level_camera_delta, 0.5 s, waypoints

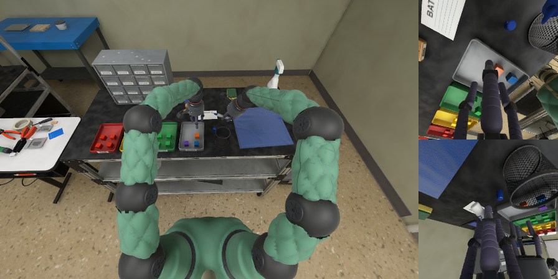R 93 665 614, -35 89 28, -15 24 -96, 25. L -69 692 602, 0 100 0, 88 0 -48, 50. Camera 789, 0 82 57, 100 0 0

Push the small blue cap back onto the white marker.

R500464449517512543475 L548513507501500499500
